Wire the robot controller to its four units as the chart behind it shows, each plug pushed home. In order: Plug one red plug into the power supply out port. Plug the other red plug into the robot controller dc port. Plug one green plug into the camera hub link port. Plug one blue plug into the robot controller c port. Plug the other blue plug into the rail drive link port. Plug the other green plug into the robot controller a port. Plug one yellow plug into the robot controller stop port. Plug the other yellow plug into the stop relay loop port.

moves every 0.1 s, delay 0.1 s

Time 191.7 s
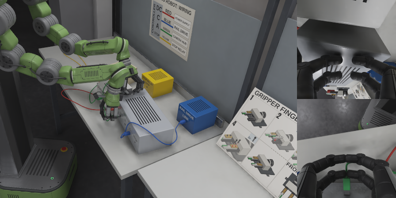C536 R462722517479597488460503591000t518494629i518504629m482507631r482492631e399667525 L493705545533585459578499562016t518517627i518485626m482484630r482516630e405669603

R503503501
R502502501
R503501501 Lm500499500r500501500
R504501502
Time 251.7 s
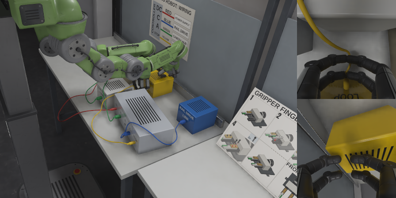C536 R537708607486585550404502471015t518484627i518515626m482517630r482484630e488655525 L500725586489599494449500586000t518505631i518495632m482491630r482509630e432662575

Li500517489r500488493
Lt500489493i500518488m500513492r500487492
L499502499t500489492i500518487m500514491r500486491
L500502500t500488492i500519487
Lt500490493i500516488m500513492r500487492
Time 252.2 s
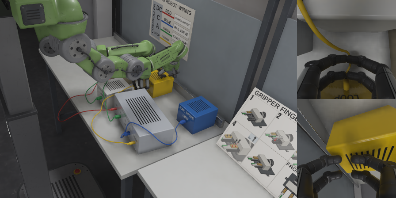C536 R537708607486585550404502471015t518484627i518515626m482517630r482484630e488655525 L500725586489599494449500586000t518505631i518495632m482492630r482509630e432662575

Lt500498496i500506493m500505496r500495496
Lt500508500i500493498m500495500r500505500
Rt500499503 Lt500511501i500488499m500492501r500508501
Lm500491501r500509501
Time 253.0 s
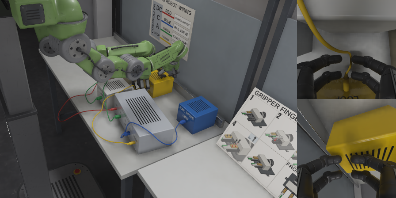C536 R537708607486585550404502471015t518484627i518515626m482517630r482484630e488655525 L499725586489599494449500586018t519518631i518483631m482483630r482517630e432662575

Lt500499500
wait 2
R496516495 L501496500
R496510495 L501490500500501500500e500499500
R496500495 L500485500500504498500e497501500
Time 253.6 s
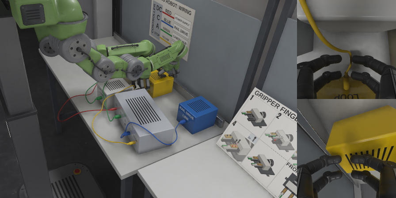C536 R537708607486586550405502470015t518484628i518514627m482517630r482484630e488655525 L500723586489599494450500586018t519517630i518483631m482483630r482517630e432662575

R497490494500500501500 L499483501500509496500
R499484491500501496500 L497482501501517492500
R502483486499502491500t500499501i500502501m500501501r500498501 L496483502502525489500
R504486479497504486500 L496482503503530487500
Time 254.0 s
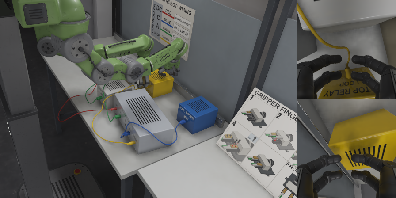C536 R538703604490587549404505471018t518483630i518517630m482517630r482483630e486656523 L500717587497600496468503595018t519517630i518483631m482483630r482517630e428663574

R507487474495505482500 L497482504505533486500
R509488470494505480500m500501500 L499482504507534487500
R511488470495505479500 L500482505509534487500
R509489473496505482500 L501481505511533487500
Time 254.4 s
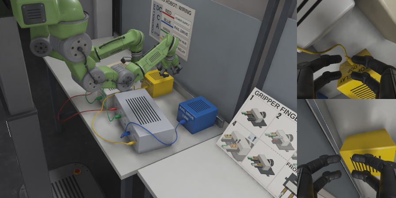C536 R542697592517588543407530477020t518482631i518518631m482518631r482482631e477665517 L500709589517599501518496598018t519517630i518483631m482483630r482517630e418669572

R506491478496504485500 L501480504512533488500
R504494486497502490500 L501480503514532488500
R503496492498502494500 L502481503515530489500
R501498496 L502483503514525491500
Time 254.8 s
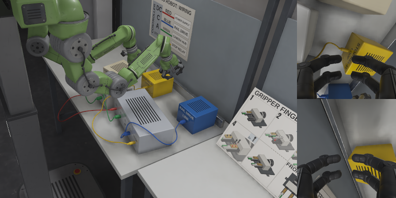C536 R545694584536585538414546480020t518482631i518518631m482518630r482482631e471671512 L501700591537593507559471575018t519517630i518483631m482483630r482517630e411674571

L502487502511519493500
L501491500508513495500
L500494499505508497500
hold
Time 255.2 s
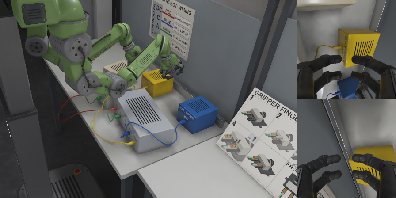C536 R546694583538585537414547480020t518482631i518518631m482518630r482482631e470671512 L503694592548587509572455552018t519517630i518483631m482483630r482517630e407677570

L499499500
L499500500501500500500
hold
hold
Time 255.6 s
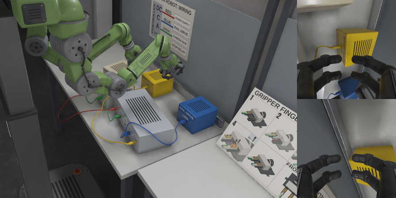C536 R546694583538585537414547480020t518482631i518518631m482518630r482482631e470671512 L503694592548587510573454550018t519517630i518483631m482483630r482517630e407678570

hold
hold
L498499499
hold
L498499499
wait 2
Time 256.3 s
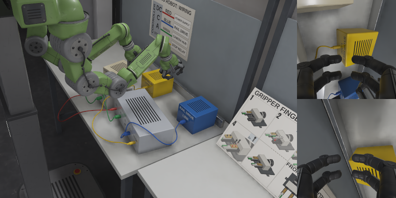C536 R546694583538585537414547480020t518482631i518518631m482518630r482482631e470671512 L502694592548587510573454550018t519517630i518483631m482483630r482517630e407678570

hold
B496501500
B486503500
B472506500
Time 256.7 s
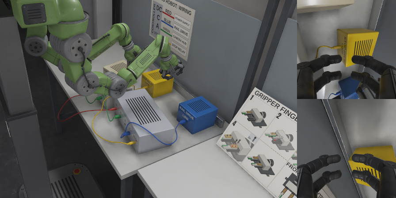C536 R545694583537585537414547480020t518482631i518518631m482518630r482482631e469671511 L502694592548587510573454550018t519517630i518483631m482483630r482517630e406678570

L495497498500500499500 B458509499
R493495497 B449512499
B445512499
B447512499
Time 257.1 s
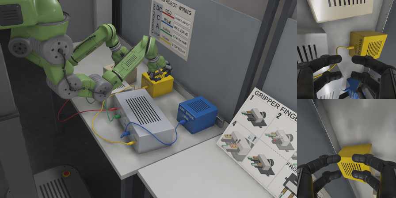C536 R526693576538585538414547480020t518482631i518518631m482518630r482482631e453671505 L482693584549587510573453550018t519517630i518483631m482483630r482517630e389678564

B453510500
B464508500
B477505500
hold
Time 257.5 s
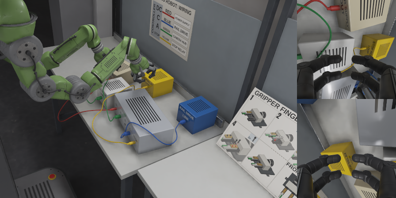C536 R506693569538585537414547480020t518482631i518518631m482518630r482482631e431671498 L463693578549587510573453550018t519517630i518483631m482483630r482517630e368678557

hold
hold
hold
hold
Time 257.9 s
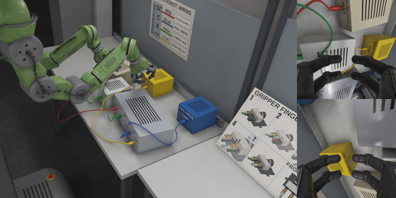C536 R508695570537585537414547480020t518482631i518518631m482518630r482482631e431671498 L465694579548587510573454550018t519517630i518483631m482483630r482517630e368678557

hold
hold
L499500500
hold
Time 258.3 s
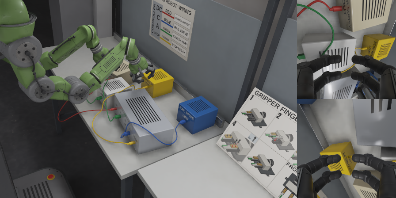C536 R507693569538585537414547480020t518482631i518518631m482518630r482482631e431671498 L463694578549587510573453550018t519517630i518483631m482483630r482517630e368678557

hold
Lt500501501m500500501r500500501
Lt500513508i500488508m500488509r500512509
Lt500542512i500458514m500458514r500542514
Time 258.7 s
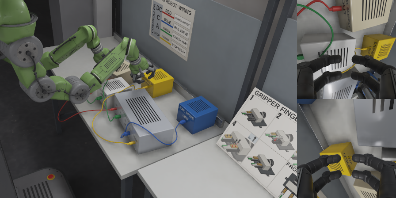C536 R507694569538585537414547480020t518482631i518518631m482518630r482482631e431671498 L464694578549587510573454550018t519517631i518483631m482483631r482517631e368678557

Lt500564504i500430504m500430504r500570504
Lt500565491i500433492m500433492r500567492
Lt500545484i500452483m500452483r500548483
Lm500477487r500523487
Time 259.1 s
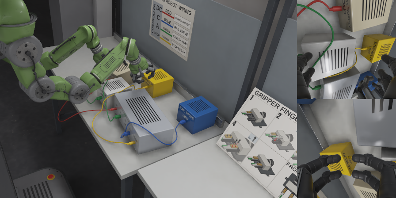C536 R507694569538585537414547480020t518482631i518518631m482518630r482482631e431671498 L464694578549587510573454550126t519593632i518408635m482407635r482593635e368678557

Li500490494
hold
R498499499t500497500i500503500m500503500r500497500
R496498495501502501500t500491500i500509500m500509500r500491500
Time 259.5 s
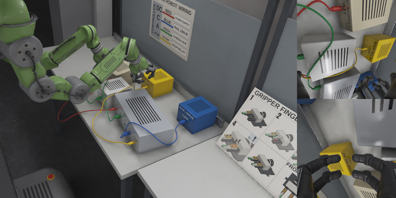C536 R507694569538585537414547480020t518482631i518518631m482518630r482482631e431671498 L464694578549587510573454550126t519600627i518398629m482399629r482600630e368678557

R494497490501505502500t500487501i500512500m500512500r500488500 L499500499500500501500t500496504i500504503m500504503r500496503
R489496482502508503500 L499500499499500504500t500494505i500506503m500506503r500494503
R484493474504512505500t500495501 L499500499498500508500i500505503m500506503r500494503
R480493466505516507500 L499500499498500513500t500495504i500505503m500505503r500495503
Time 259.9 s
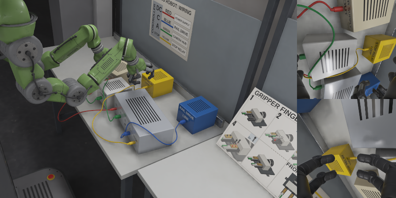C536 R503692562538585536410543493045t518469632i518530631m482530631r482470631e427673493 L463694578543590508576459551126t519595632i518403632m482405633r482595633e371676557

R477492460505519508500t500500499 L499501499497500518500t500498501m500502502
R475493457505520508500 L500501499496500521500t500494504i500510506m500509506r500490506
R474494457506521508500 L500502499496500522500t499500500i500501501m500502501r500498501
R473495457506522508500 L500507499497500519500t500496503i500507504m500508504r500492504
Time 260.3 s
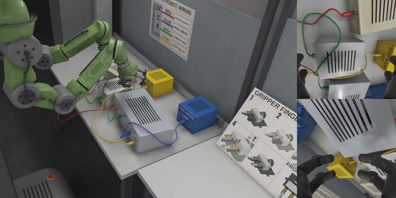C536 R494689546539586533408534520045t518469631i518531631m482530631r482469631e420675485 L463695578518598503584483552126t519591635i518409636m482410637r482589637e381667559

R473495457506522508500 L499513499497500515500t500502499i500498498m500496497r500505497
R474496458505521508500 L498520500498500508500r500504497e510495502
R475498460505520507500e474500480 L498525500500500502500e500507500
R479499466504518505500 L498527500
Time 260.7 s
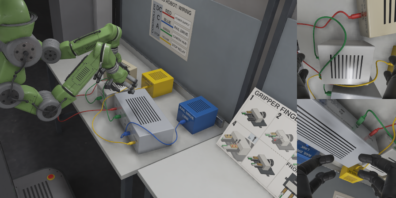C536 R483687527539588528417521551045t518469631i518531631m482530631r482469631e407676474 L462703577499600500585501552126t518592634i518409635m482409635r482591635e390659561

R483500474503514504500 L498525500
R489499483503510503500 L499518500
R493500490501506502500 L499513500t500497502i500504503m500503502r500497502
R497500495 L500506500t500492506i500509507m500509506r500492506
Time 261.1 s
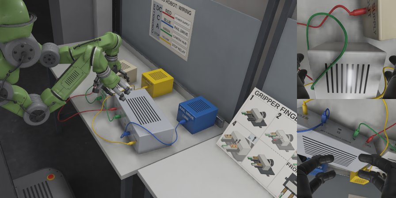C536 R477687517540588526427513567045t518469631i518531631m482530631r482469631e398676468 L462712577500600500585500552126t518592634i518408634m482407634r482591635e389665561

R498500498 Lt500489508i500512508m500512508r500489508
Lt500490507i500512508m500512508r500490507
Lt500490506i500501500m500499499r500493505
Lt500497501i500510505m500509504r500491504
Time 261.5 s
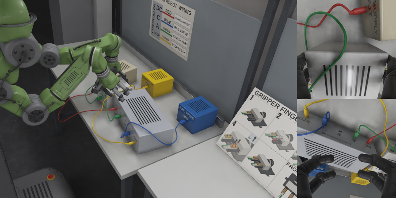C536 R476687516540588525428513568045t518469631i518531631m482530631r482469631e397676467 L462713577500600500585500552126t518583641i518415640m482415640r482585640e388665561

Lt500486505i500528510m500527509r500473509
Lt500476506i500547511m500546511r500457509
L499501500t500474507i500549510m500547510r500455509
L503500502
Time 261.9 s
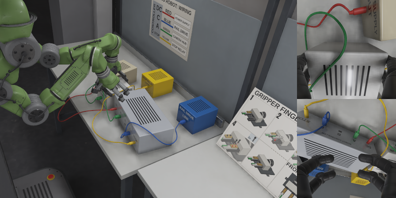C536 R476687516540588525428513568045t518469631i518531631m482530631r482469631e397676467 L462713577500600500585500552126t518580641i518419641m482419641r482581641e389665561

L507500505r500456509
L513500508
L517500511t500474507r500457509
L518500512
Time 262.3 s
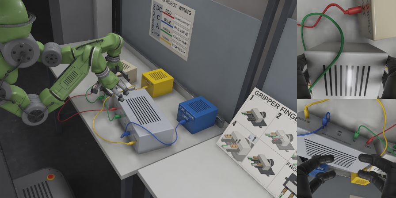C536 R476687516540588525428514568045t518469631i518531631m482530631r482469631e398676467 L466713579500600500586500552126t518580642i518418641m482418640r482580641e391665562

L517500511
L514500509
L510500507
hold
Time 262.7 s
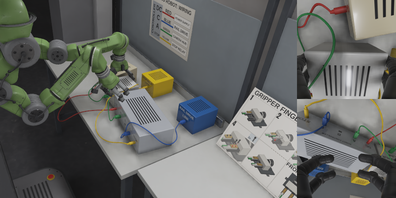C536 R476687516540588525428514568045t518469631i518531631m482530631r482469631e398676467 L472713583500600500586500552126t518580642i518418640m482418640r482580641e397662564

L502500502t500482506i500532510m500531510r500471509
Lt500495502i500509504m500509504r500492504
Lt500501500i500499500m500499500r500501500
Lt500501499m500499499r500501499
Lt500502499i500500499m500500499r500501499
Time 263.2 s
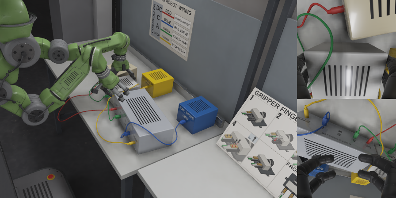C536 R476687516540588525428514568045t518469631i518531631m482530631r482469631e398676467 L473714584500600500586500552126t518581641i518414639m482415639r482583641e399661565

Lt500502498i500501500m500500499r500501499
Lt500508494i500495497m500494497r500507496
Lt500509493i500492495m500490495r500510494
Lt500508495i500490494m500489494r500508495
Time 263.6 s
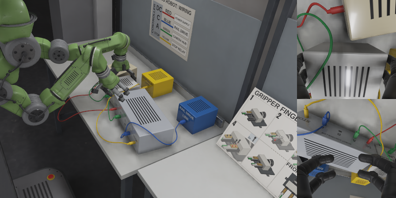C536 R476687516540588525428513568045t518469631i518531631m482530631r482469631e397676467 L473714584500600500585500552126t518586637i518411637m482410636r482586638e399661565

Li500495497m500495498r500504498
Lt500502500i500500501m500501500
Li500503502m500505503
Li500503501
Lm500502501
L499499500r500500499
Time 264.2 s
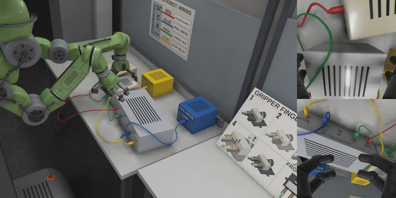C536 R476687516540588525428513568045t518469631i518531631m482530631r482469631e397676467 L473714584500600500585500552126t518593634i518408635m482407634r482592635e399661565

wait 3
R498499500
hold
hold
R500499500 L499498500
R502499498501501500500t500496503i500505505m500506505r500495505 L499494500
R506498495501503500500t500494507i500507508m500508508r500493508 L499489500
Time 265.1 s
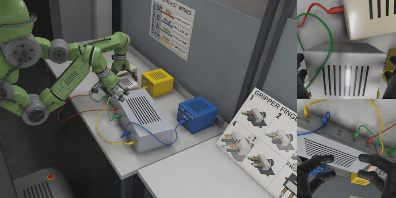C536 R476687516540588525428513568046t518469631i518531631m482530631r482469631e397676467 L473713584500600500585500552126t518593634i518409635m482408635r482591635e399661565

R512497491501506501500 L499479499
R518496487501508501500t500497504r500497503 L499470499
R524495482501510500500t500498502i500501501 L498463501
R528494480501512500500 L496462503500498499500t500497502i500502502m500503502r500498502
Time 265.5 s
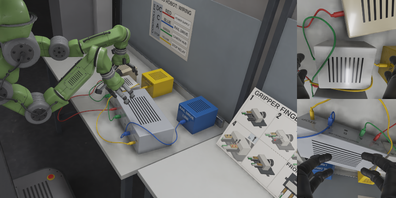C536 R485686510541588522436511576059t518463638i518538639m482538638r482462639e402675469 L473700584501600500585499552126t518593634i518409635m482408634r482591635e400655565

R526494481501511500500t500500499 L490467509502495496500t500492507i500504504m500505504r500496504
R521495485501509499500t500500499 L482474517504491493500t500495504
R513496490501507499500t500499500 L474481524505487489500t500495504i500505504m500505504r500495504
R507497494501504499500t500499501 L468487530505485486500t500496503i500506504m500506504r500494504
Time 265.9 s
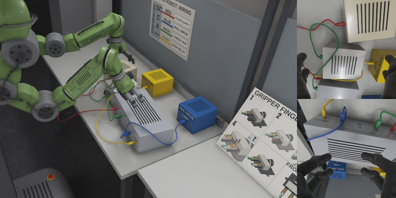C536 R495684504543588518447509584059t518463638i518538639m482538639r482462638e407673471 L468689589509599505579490561126t518587639i518412638m482412638r482588638e395653565

R502497497500502499500 L466490533505484485500t500494503i500509504m500508504r500492504
R500499499e501499501 L466491534504483485500t500498501i500503502m500503502r500497502e465525501
L467492534503483486500t500496501i500507503m500507503r500493503
L467492534502483488500t500492504i500514506m500514506r500486506
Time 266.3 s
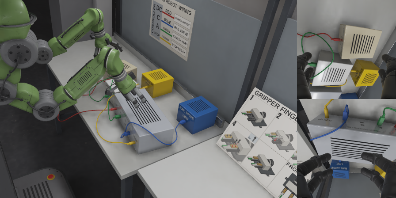C536 R496684502544588517449509585060t518462639i518538639m482538639r482462638e409673471 L454685604530594517557469576126t518582642i518418642m482418642r482582642e378663565

L467492535501482490500t500501499i500498499m500499499r500502499
L466494535500482491500t500504499
L467495535499482493500m500491496r500509496
L467496536499482495500t500502499
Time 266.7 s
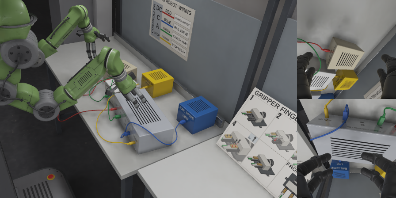C536 R496684502544588517449509585060t518462639i518538639m482538639r482462638e409673471 L440682620538589526529462588126t518582642i518419642m482420642r482581642e366669565

L468496535499483497500
L470497533498483498500
L475497528499485498500
L480497522500488499500
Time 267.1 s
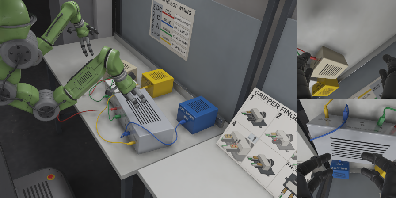C536 R496684503544588517449509585060t518462639i518538639m482538639r482462638e409673471 L427680635535588533503464593126t518583641i518417641m482417641r482583641e361669568

L486498515500492499500
L491499508500495500500
L496499503500498500500
hold
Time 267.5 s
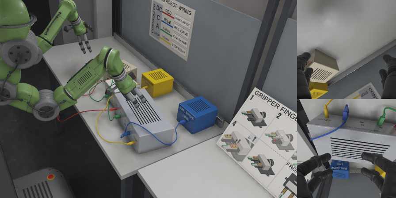C536 R496684503544588517449509585060t518462639i518538639m482538639r482462638e409673471 L421680641532587536492464593126t518583641i518417641m482417641r482583641e361668569

hold
L499500499
hold
hold
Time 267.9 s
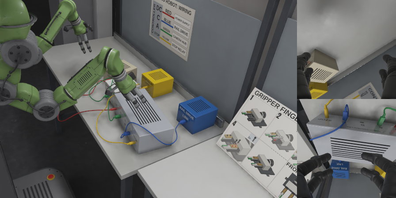C536 R496684503544588517449509585060t518462639i518538639m482538639r482462638e409673471 L421680641532587536492464593126t518583641i518417641m482417641r482583641e361668569

hold
hold
hold
hold
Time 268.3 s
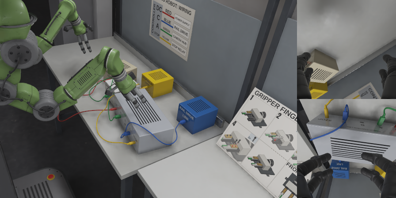C536 R496684503544588517449509585060t518462639i518538639m482538639r482462638e409673471 L421680641532587536492464593126t518583641i518417641m482417641r482583641e360668569

done
